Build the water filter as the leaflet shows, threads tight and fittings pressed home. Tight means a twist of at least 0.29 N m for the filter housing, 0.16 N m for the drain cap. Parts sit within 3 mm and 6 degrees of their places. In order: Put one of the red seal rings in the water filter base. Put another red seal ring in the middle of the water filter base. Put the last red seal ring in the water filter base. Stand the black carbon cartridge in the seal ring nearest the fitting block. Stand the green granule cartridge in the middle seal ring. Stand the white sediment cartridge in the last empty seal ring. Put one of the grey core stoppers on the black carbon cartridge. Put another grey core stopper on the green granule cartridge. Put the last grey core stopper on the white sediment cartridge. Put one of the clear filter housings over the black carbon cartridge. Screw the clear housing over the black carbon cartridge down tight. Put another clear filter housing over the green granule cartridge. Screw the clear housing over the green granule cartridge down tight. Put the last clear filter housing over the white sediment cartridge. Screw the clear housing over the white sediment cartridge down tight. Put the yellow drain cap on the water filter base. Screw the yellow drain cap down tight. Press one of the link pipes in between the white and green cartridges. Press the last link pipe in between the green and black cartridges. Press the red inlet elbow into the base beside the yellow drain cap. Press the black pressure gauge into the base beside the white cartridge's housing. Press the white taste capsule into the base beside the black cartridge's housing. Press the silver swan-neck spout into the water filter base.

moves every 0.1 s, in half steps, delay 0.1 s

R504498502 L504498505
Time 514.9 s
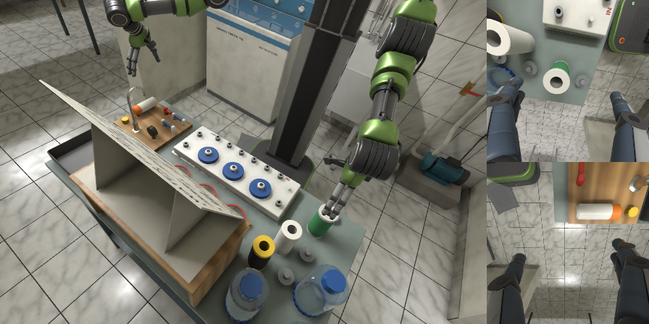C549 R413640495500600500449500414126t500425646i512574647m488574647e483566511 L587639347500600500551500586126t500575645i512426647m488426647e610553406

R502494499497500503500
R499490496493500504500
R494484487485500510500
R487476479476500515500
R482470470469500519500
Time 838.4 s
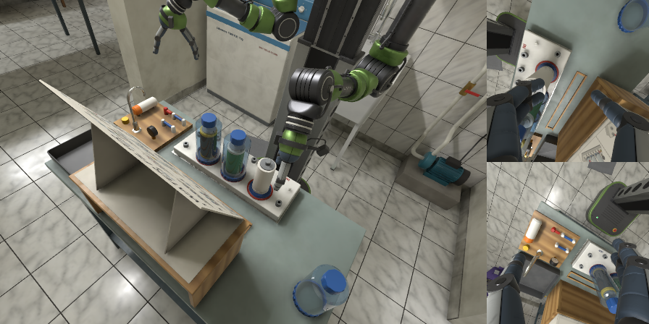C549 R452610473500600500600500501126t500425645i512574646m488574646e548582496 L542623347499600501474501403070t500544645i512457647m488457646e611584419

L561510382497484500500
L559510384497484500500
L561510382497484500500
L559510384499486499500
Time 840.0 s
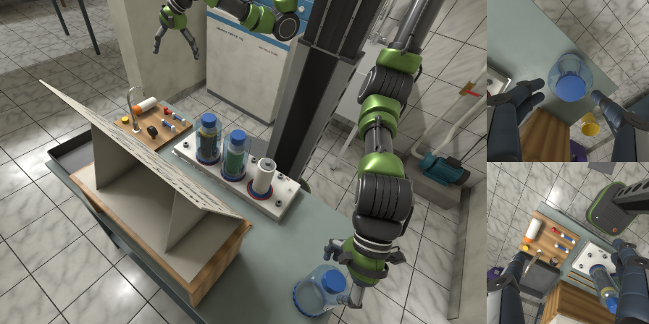C549 R452610473500600500600500501126t500425645i512574646m488574646e548582496 L570636289500600500499500400070t500544645i512457647m488457646e601576386

L501516499
hold
hold
hold
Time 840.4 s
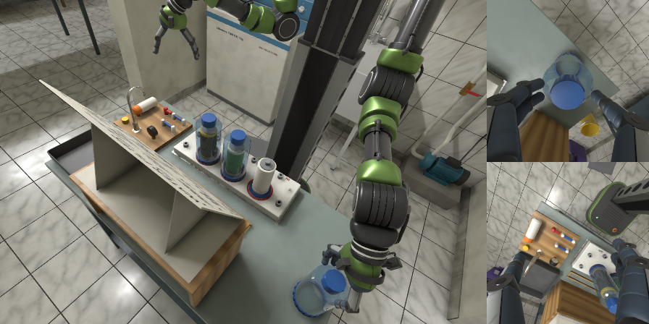C549 R452610473500600500600500501126t500425645i512574646m488574646e548582496 L570640288499600500499500400070t500544645i512457647m488457646e601575386

hold
L503500500
L504502498t500495500i500504500m500504500
Li500505500m500505500
Lt500495500i500505500m500505500
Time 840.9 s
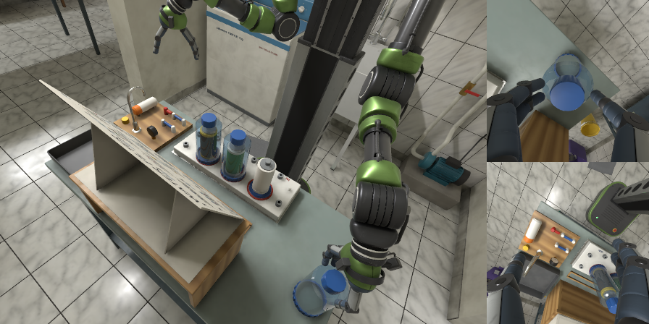C549 R452610473500600500600500501126t500425645i512574646m488574646e548582496 L570640287499600500499500400066t500542645i512459647m488458646e601575385

Lt500495500i500505500m500505500
Lt500495500i500505500m500505500
Lt500495500i500505500m500505500
Lt500495500i500505500m500505500
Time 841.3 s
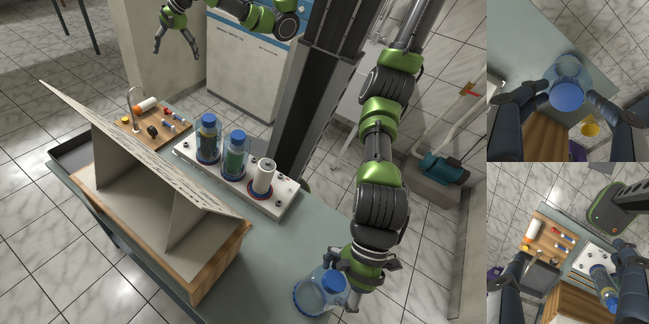C549 R452610473500600500600500501126t500425645i512574646m488574646e548582496 L571641287499600500499500400055t500536645i512464647m488464646e601575385

Lt500495500i500505500m500505500
Lt500496500i500505500m500505500
Lt500496500i500505500m500505500
Lt500496500i500505500m500499500
Lt500500501i500501500m500501500
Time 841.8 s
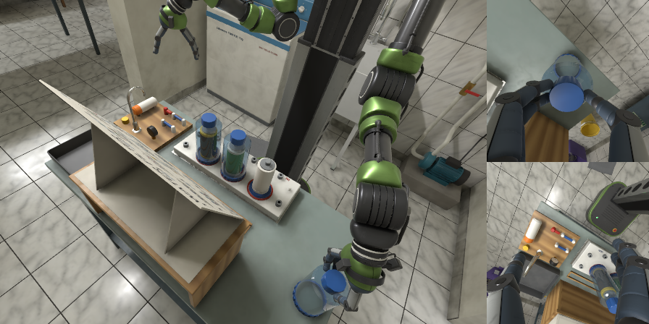C549 R452610473500600500600500501126t500425645i512574646m488574646e548582496 L571641287499600500499500400043t500530645i512471647m488469647e601575385

Lt500492498i500507498m500507498
Lt500483495i500513497m500515497
Lt500477492i500518495m500518495
hold
Li500518495m500519496
hold
Lm500519495
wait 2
L500490503
L500478506
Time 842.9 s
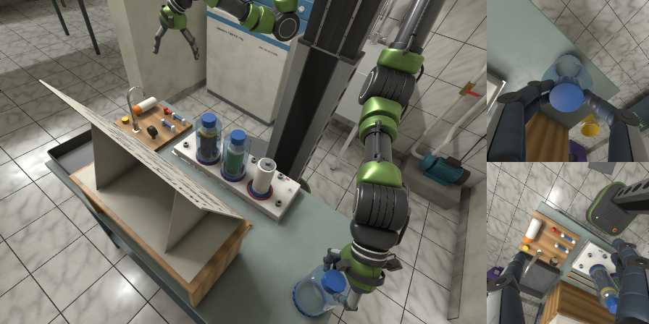C549 R452610473500600500600500501126t500425645i512574646m488574646e548582496 L571641287499600500499500400040t500528645i512472646m488471646e601575385

L499456507
L498438511
L495420520
L492414530
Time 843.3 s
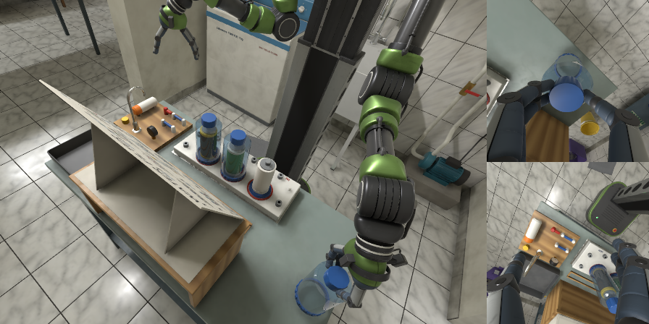C549 R452610473500600500600500501126t500425645i512574646m488574646e548582496 L570634288499600500499500400040t500528645i512472646m488471646e602576386

L485412546
L480412560
L474414574
L470416584
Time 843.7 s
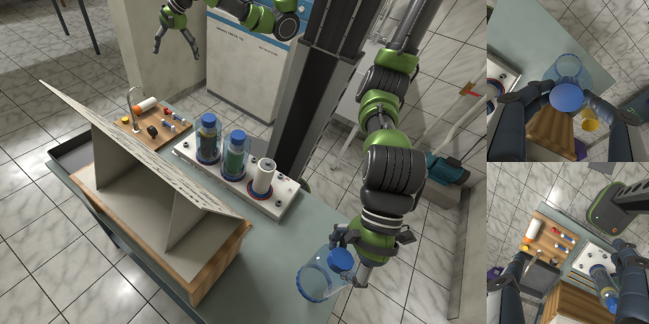C549 R452610473500600500600500501126t500425645i512574646m488574646e548582496 L568621295499600500499500400039t500528645i512472646m488471646e602577391

L468418589
L467418594
L467418597
L467416597
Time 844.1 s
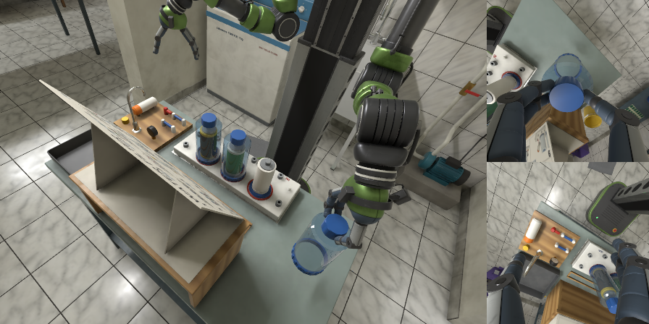C549 R452610473500600500600500501126t500425645i512574646m488574646e548582496 L563609308499600499499499400039t500528645i512472646m488471646e602580398

L467418597
L465422595
L465430598501502499500
L466438601501506499500
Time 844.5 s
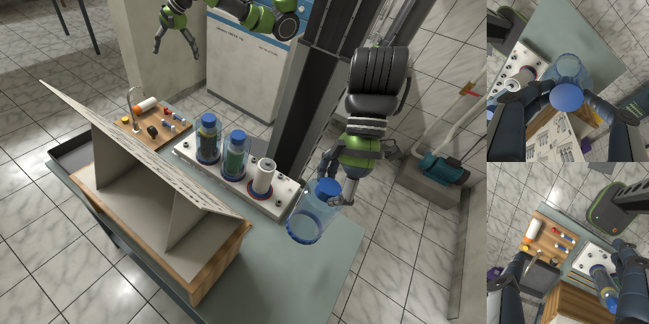C549 R452610473500600500600500501126t500425645i512574646m488574646e548582496 L557596323499600499499499400039t500528645i512472646m488471646e602581403

L461450605503510500500
L459460608501514501500
L456474611501518501500
L452484613500522500500
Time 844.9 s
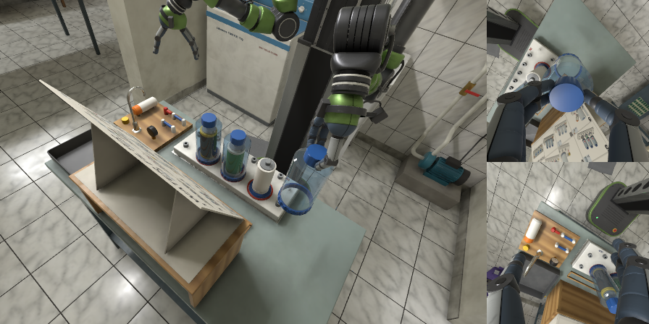C549 R452610473500600500600500501126t500425645i512574646m488574646e548582496 L551589339499600500493499400039t500528645i512472646m488471646e602582408

L451492614501524499500
L451496617503524500500
L453498614501524501500
L456500608501524501500
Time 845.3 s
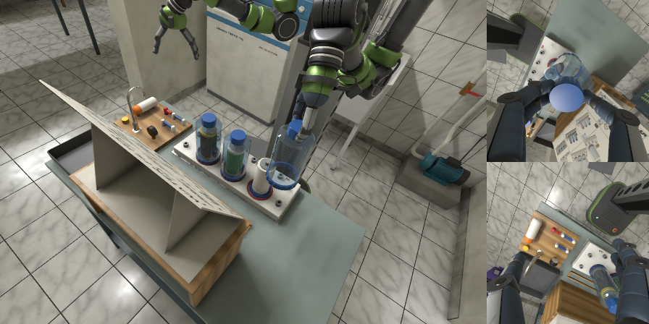C549 R452610473500600500600500501126t500425645i512574646m488574646e548582496 L543587357500600499481499402039t500528645i512472646m488471646e603583414

L465500587501520501500
L475500564501514501500
L486498536
L494498519
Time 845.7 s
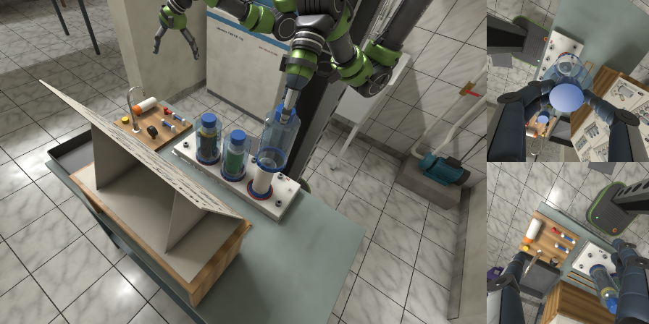C549 R452610473500600500600500501126t500425645i512574646m488574646e548582496 L538588370500600500471500404039t500528645i512472646m488471646e605583418

L499498507500502500500
hold
hold
hold
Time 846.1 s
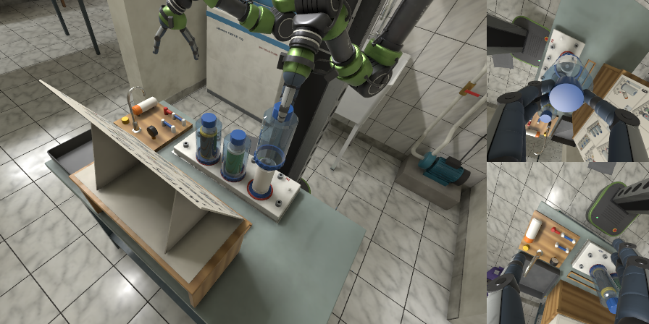C549 R452610473500600500600500501126t500425645i512574646m488574646e548582496 L537588371500600500470500405039t500528645i512473646m488471646e605583418

L503506503
L503516503
L504532504500498500500
L504546504501494501500
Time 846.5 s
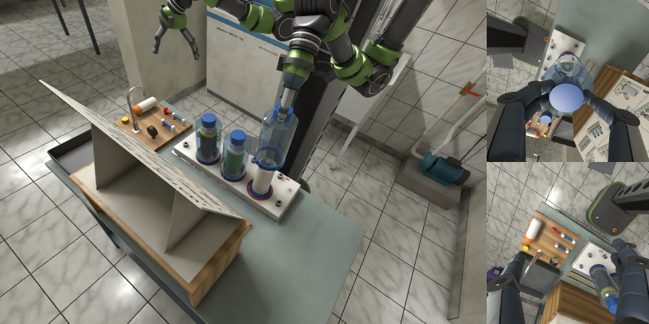C549 R452610473500600500600500501126t500425645i512574646m488574646e548582496 L537589371500600500470500405039t500528645i512473646m488471646e606583418

L504552504500484500500
L504552504500474500500
L504548501500464500500
L504548501500460500500
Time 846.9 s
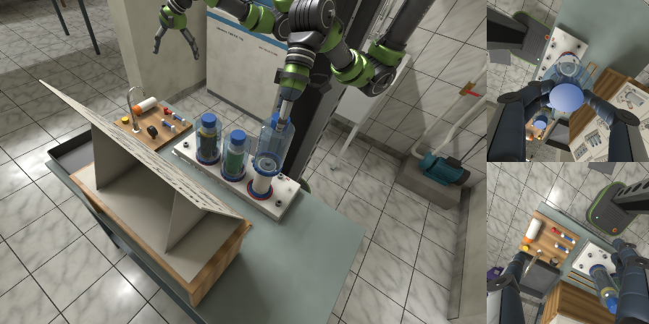C549 R452610473500600500600500501126t500425645i512574646m488574646e548582496 L537597372500600500479500402039t500528645i512473646m488471646e609584420

L504546501499456501500
L503544503499456501500
L503542503499454501500
L503542500500454500500
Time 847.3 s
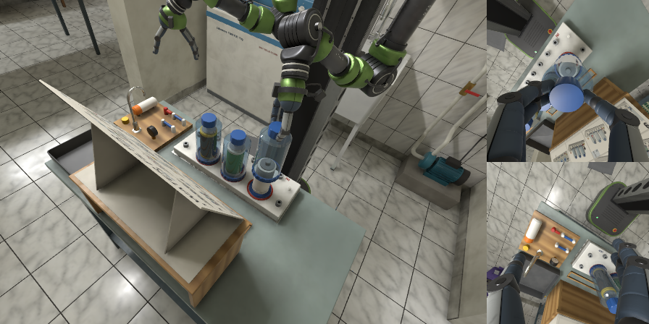C549 R452610473500600500600500501126t500425645i512574646m488574646e548582496 L537605372499600500502500400039t500528645i512473646m488471646e610584421

L503542500500454500500
L503542500500456500500
L503542500500456500500
L503542500500456500500
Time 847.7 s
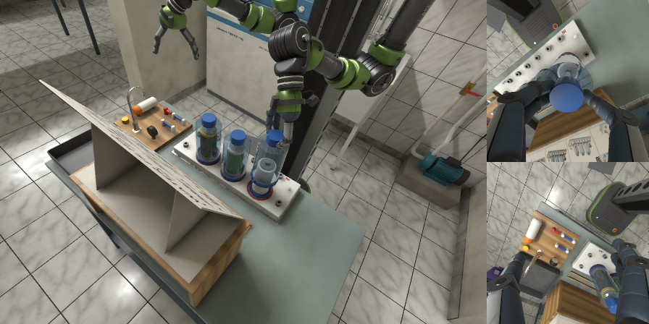C549 R452610473500600500600500501126t500425645i512574646m488574646e548582496 L538612372499600500526500404039t500528645i512473646m488471646e609584420

L503544500500454500500
L503544503500454500500
L503542503499456501500
L503538503499460501500
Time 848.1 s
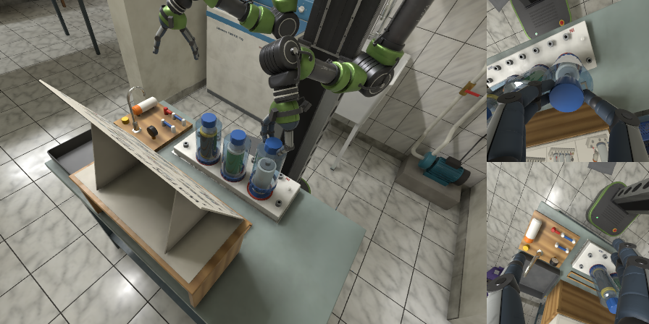C549 R452610473500600500600500501126t500425645i512574646m488574646e548582496 L538620372499600500549500413039t500528645i512473646m488471646e607584419

L503530500500468500500
L503522500501476501500
hold
hold
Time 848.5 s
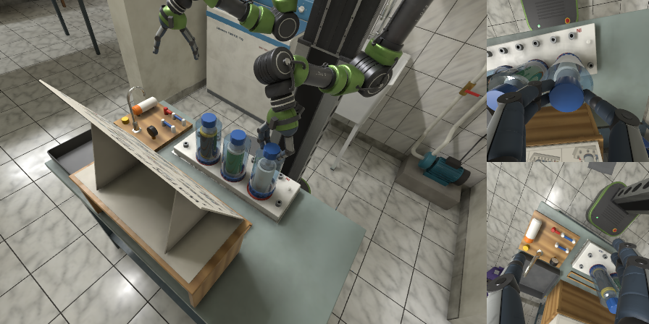C549 R452610473500600500600500501126t500425645i512574646m488574646e548582496 L538625372499600499564500423039t500528645i512473646m488471646e606583419

L503500503500498500500
hold
hold
L501498501
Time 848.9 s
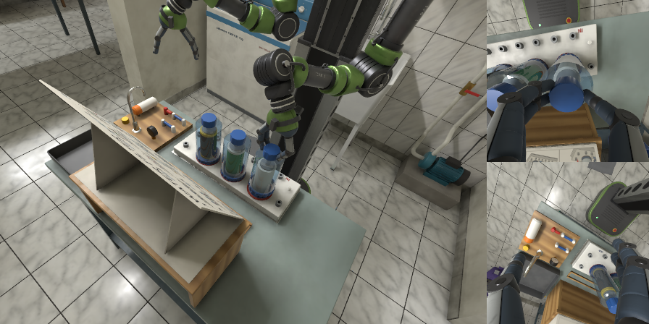C549 R452610473500600500600500501126t500425645i512574646m488574646e548582496 L538625372499600500565501424039t500528645i512473646m488471646e606583419

hold
L501500501
L503504500
L503508500
L503510500501500501500
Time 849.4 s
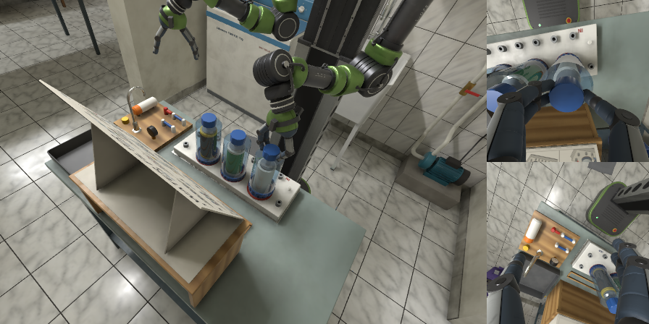C549 R452610473500600500600500501126t500425645i512574646m488574646e548582496 L538626372499600500565500424039t500528645i512473646m488471646e606583419

L501510501
L503510500
hold
L501506501
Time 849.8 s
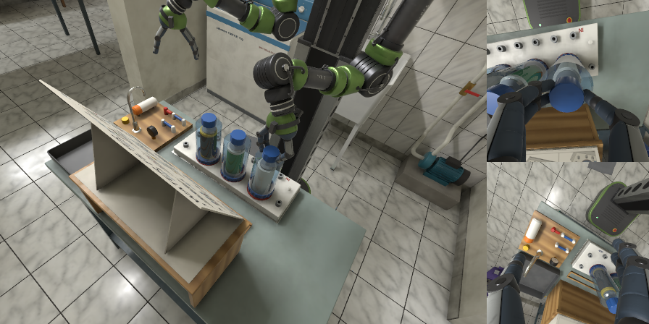C549 R452610473500600500600500501126t500425645i512574646m488574646e548582496 L538627371498600500565501424039t500528645i512473646m488471646e606583419

hold
hold
hold
L503506500500506500500
L503506500500516500500
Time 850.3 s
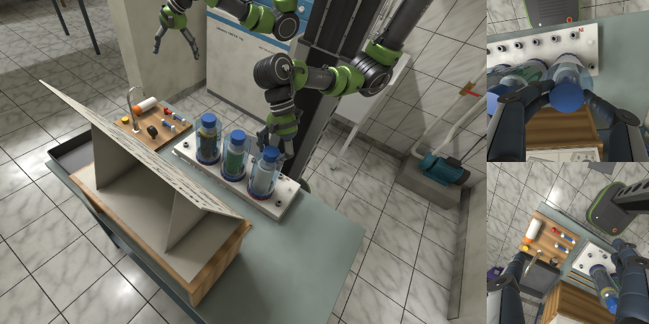C549 R452610473500600500600500501126t500425645i512574646m488574646e548582496 L538627371498600500565501424039t500528645i512473646m488471646e606583419

L503506500500526500500
L503506500500536500500
L501506501500542500500
L501506501500546500500
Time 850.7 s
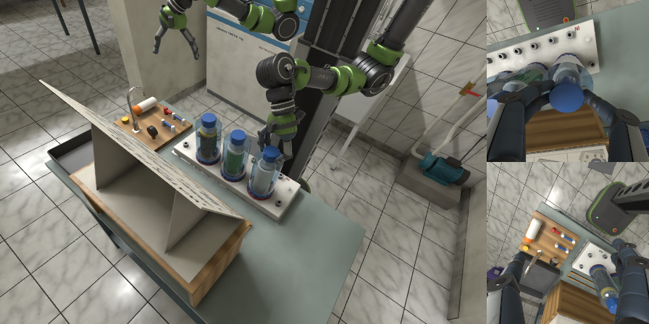C549 R452610473500600500600500501126t500425645i512574646m488574646e548582496 L538627371498600500554502416039t500528645i512473646m488471646e608584419

L500506500500548500500
L500506500500548500500
L500506500500548500500
L500504500500548500500
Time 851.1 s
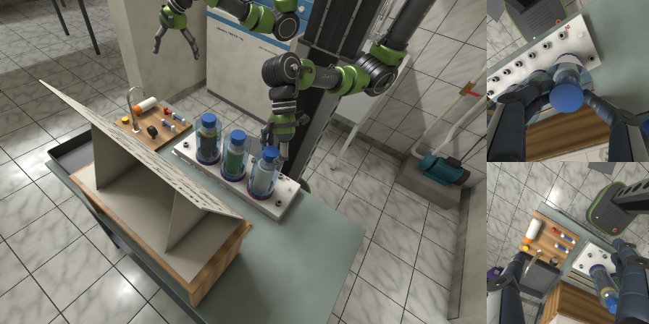C549 R452610473500600500600500501126t500425645i512574646m488574646e548582496 L538627371498600501531502405039t500528644i512473646m488471646e611584421

L500504500500548500500
L500504500499548501500
L500504500499548501500
L500504500499548501500
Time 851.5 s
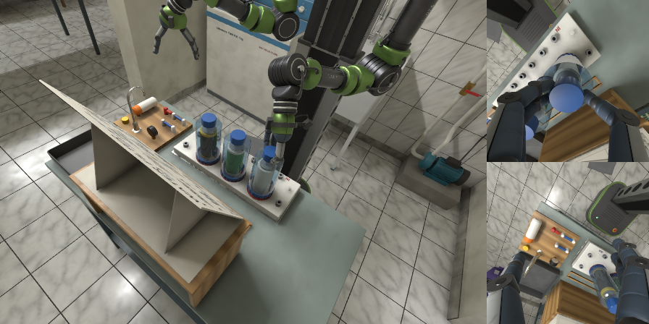C549 R452610473500600500600500501126t500425645i512574646m488574646e548582496 L538627371498600501506502400039t500528644i512473646m488471646e615584422

L500504500500548500500
L499504501500548500500
L499504501500546500500
L499504501499546501500
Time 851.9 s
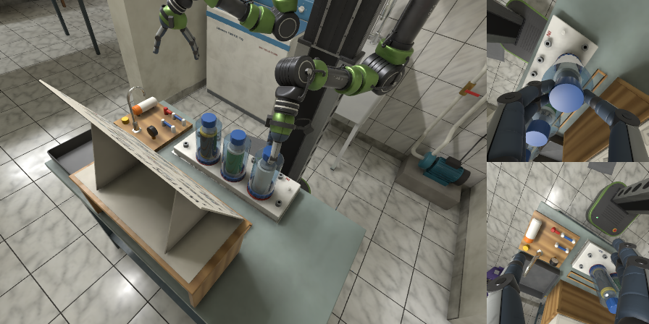C549 R452610473500600500600500501126t500425645i512574646m488574646e548582496 L538627371499600502481502402039t500528644i512473646m488471646e618584424

L499502501499548501500
L499502501500548500500
L499502501500548500500
L499502501500548500500
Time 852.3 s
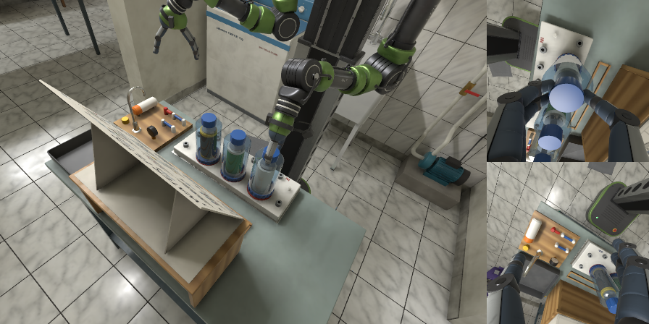C549 R452610473500600500600500501126t500425645i512574646m488574646e548582496 L537627371499600502457501410039t500528644i512473646m488471646e621584425

L499502501499548501500
L497502503499546501500
L497502503499540501500
L499502501500532500500
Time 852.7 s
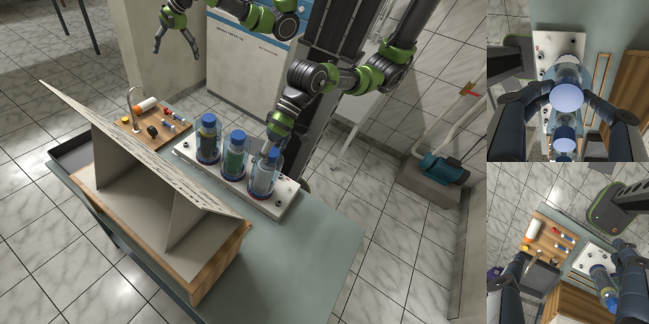C549 R452610473500600500600500501126t500425645i512574646m488574646e548582496 L537627371500600502436501423039t500528644i512473646m488471646e622584427

L499502501500522500500
hold
hold
hold
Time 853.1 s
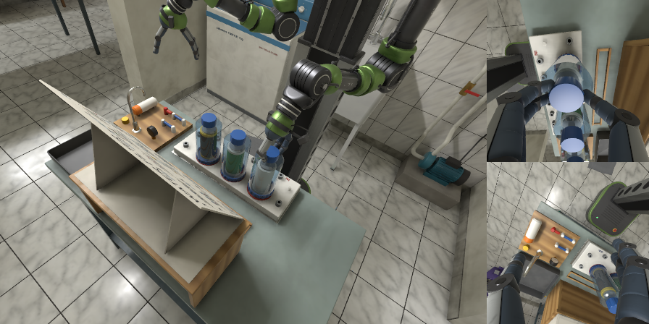C549 R452610473500600500600500501126t500425645i512574646m488574646e548582496 L537627371500600502428501431039t500528644i512473646m488471646e622584427

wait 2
L500500503t500481495i500516496m500518495
L500498503t500487497i500512497m500513497
Lt500495499i500504499m500505499
Lt500501500i500499500m500499500
Lt500502500i500498500m500498500
L500498503t500503500i500497500m500497500
Lt500504500i500496500m500496500
Lt500509500i500489500m500491500
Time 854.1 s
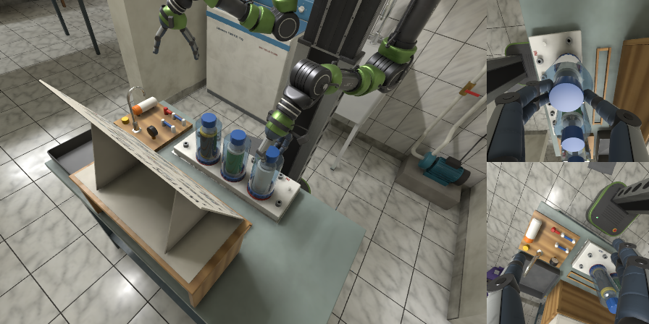C549 R452610473500600500600500501126t500425645i512574646m488574646e548582496 L537627371500600502427501431045t500531645i512470647m488468646e622584427

Li500491500m500494500
Li500494500m500496500
Lt500503501
hold
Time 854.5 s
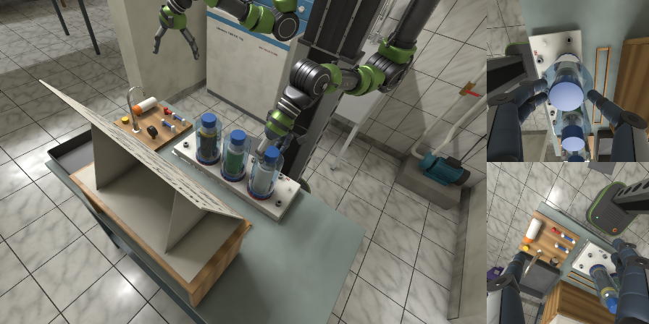C549 R452610473500600500600500501126t500425645i512574646m488574646e548582496 L537627371500600502427501431061t500539645i512461647m488461646e622584427

L502498504
L502498507497496500500
L502498507497484500500
L503498506497466500500
L503498503499440501500
